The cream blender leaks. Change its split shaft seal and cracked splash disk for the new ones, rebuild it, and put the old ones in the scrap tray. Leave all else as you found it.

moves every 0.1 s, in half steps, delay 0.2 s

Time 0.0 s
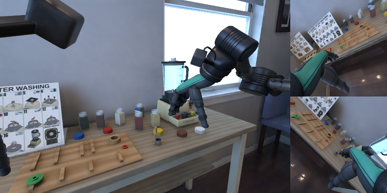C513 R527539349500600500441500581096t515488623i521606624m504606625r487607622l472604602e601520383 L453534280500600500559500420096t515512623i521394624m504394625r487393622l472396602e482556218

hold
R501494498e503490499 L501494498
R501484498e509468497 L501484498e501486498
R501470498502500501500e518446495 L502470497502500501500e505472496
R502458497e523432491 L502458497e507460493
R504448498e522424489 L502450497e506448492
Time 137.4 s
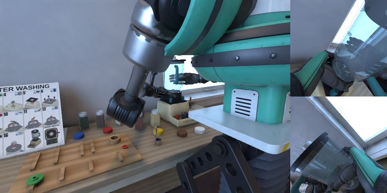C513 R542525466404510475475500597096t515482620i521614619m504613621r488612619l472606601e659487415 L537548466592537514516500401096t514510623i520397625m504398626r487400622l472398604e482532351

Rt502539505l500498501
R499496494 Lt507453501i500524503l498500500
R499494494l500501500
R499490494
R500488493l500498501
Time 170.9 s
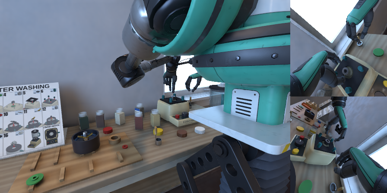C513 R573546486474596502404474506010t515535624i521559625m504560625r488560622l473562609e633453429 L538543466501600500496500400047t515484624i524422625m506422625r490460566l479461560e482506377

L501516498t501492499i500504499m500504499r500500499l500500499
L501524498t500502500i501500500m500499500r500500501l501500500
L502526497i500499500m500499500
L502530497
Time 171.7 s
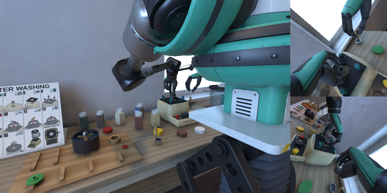C513 R573546486474596502404474506010t515535624i521559625m504560625r488560622l473562609e633453429 L539552466500600500496500400042t515481624i524425625m506425625r490460567l479461559e483510376

L501508498
L500504500
hold
hold
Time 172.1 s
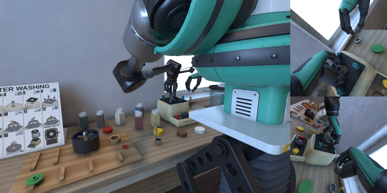C513 R573546486474596502404474506010t515535624i521559625m504560625r488560622l473562609e633453429 L539554466500600500496500400042t515481624i524425625m506425625r490460566l479461559e483511375

hold
Lt500496500i500504500m500504500
hold
Lt500496500i500504500m500504500
Lt500497500i500504500m500504500
Lt500497500i500504500m500504500
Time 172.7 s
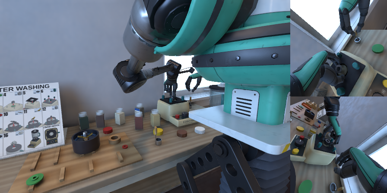C513 R573546486474596502404474506010t515535624i521559625m504560625r488560622l473562609e633453429 L539554466500600500496500400034t515478624i524429625m506429625r490460566l479461559e483511375

Lt500497500i500504500m500504500
Lt500496500i500504500m500504500
Li500504500m500504500
Lt500501500i500499500m499500500
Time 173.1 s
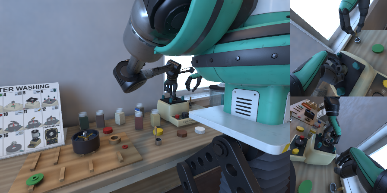C513 R573546486474596502404474506010t515535624i521559625m504560625r488560622l473562609e633453429 L539554466500600500496500400026t515474624i524434625m506433625r490460566l479461559e483511375

Lt501488497i499505499m500505498r500499499l500500499
Lt502474491i498512496m500511495r500500497l500500497
Lt503467486i498517494m500516493
Lt503468487r500500497l501500497
Lm499517493r500500497
Lr500500497l501499498
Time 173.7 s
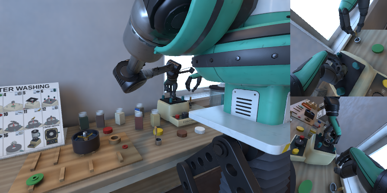C513 R573546486474596502404474506010t515535624i521559625m504560625r488560622l473562609e633453429 L539554466500600500496500400022t515471624i524435625m507434625r490460563l479461556e483511375

Lt504468487r500500497l500500498
hold
Li497516495r500499497l500500498
L500498500
L500496500
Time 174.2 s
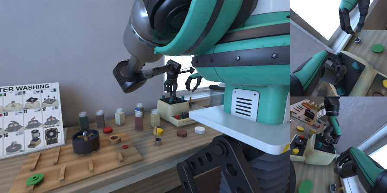C513 R573546486474596502404474506010t515535624i521559625m504560625r488560622l473562609e633453429 L539554466500600500496500400022t515471624i524435625m507434625r490460559l479461553e483511375

L498494499r499499499l500499499
L498492499
hold
L500490500r500499499l500499499
hold
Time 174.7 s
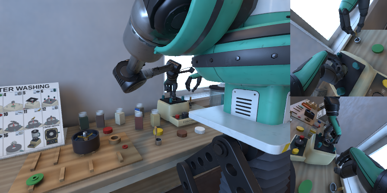C513 R573546486474596502404474506010t515535624i521559625m504560625r488560622l473562609e633453428 L539554466500600500496500400022t515471624i524435625m507434625r490459557l478459552e483511375

L500488500
L500486500
L500486500
L500486500
L500486500
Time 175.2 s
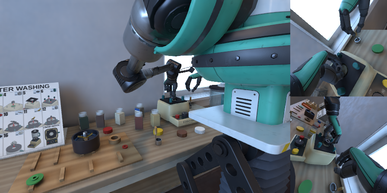C513 R573546486474596502404474506010t515535624i521559625m504560625r488560622l473562609e633453428 L539553466500600500496500400020t515471624i524436625m507434625r490458556l478458551e483510376

L499498497
L500498500
L498498499
hold
hold
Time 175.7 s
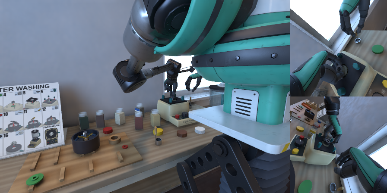C513 R573546486474596502404474506010t515535624i521559625m504560625r488560622l473562609e633453428 L539553466500600500496500400020t515471624i524437625m507435625r490458556l478458551e483510376

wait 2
L500498500500498500500
L500498500500496500500
L498498499500492500500
L498498499500488500500
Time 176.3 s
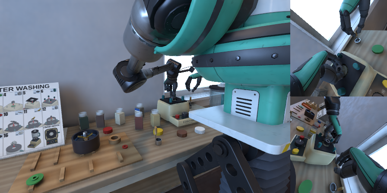C513 R573546486474596502404474506010t515535624i521559625m504560625r488560622l473562609e633453429 L539553466500600500496500400020t515471624i524437625m507435625r490458556l478458551e483510376

L499498502500484500500
L499498502500482500500
L497500501500480500500
L497500501499480502500
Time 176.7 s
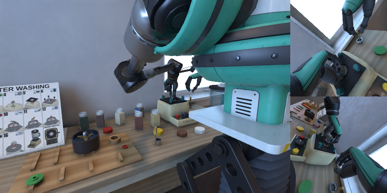C513 R573546486474596502404474506010t515535624i521559625m504560625r488560622l473562609e633453429 L539553466501600500505500400020t515471624i524437625m507435625r490458556l478458551e485511376

L498500499499482502500
L498500499502482501500
L498500499502482501500
L498500499500480500500
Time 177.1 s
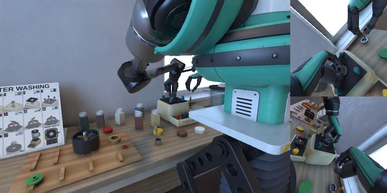C513 R574546486474596502404474506010t515535624i521559625m504560625r488560622l473562609e633453429 L539553466500600500520500402020t516471624i524437625m507435625r490458556l478458551e488511377

L499502502499480502500
L497502501499482502500t503476491i498511496m499513494r500499499
L498502499500482500500t503475491
L498502499500482500500t503472489i498513496m499515493
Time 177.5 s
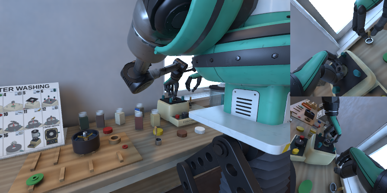C513 R573546486474596502404474506010t515535624i521559625m504560625r488560622l473562609e633453429 L539553466500600500531500405020t516471624i524437625m507435625r490458556l478458551e491512378

L500502500500480500500t503469487i498515495m499516492
L500502500500480500500
L497502501500482500500e510490510
L497502501499482502500e508484513
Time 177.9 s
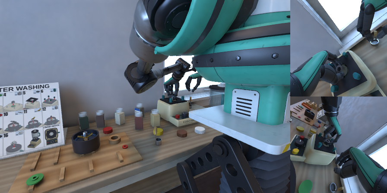C513 R573546486474596502404474506010t515535624i521559625m504560625r488560622l473562609e633453429 L539553466500600501543500410020t516471624i524437625m506435625r490457555l478458551e494512378

L497504501499482502500e509484511
L497504501500482500500e512488511
L497504501500482500500e510488510
L497504501500482500500e512488511
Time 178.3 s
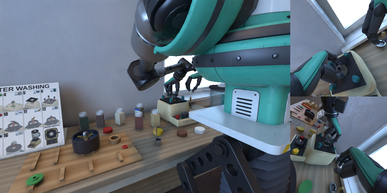C513 R574546486474596502404474506010t515535624i521559625m504560625r488560622l473562609e633452428 L539553466500600500554500416020t516471624i524437625m506435625r490457555l478458551e496509381

L497504501499482502500e512488511
L498504499499484502500e510488510
L498506499499490502500e505488506
L498506499500494500500e502488504
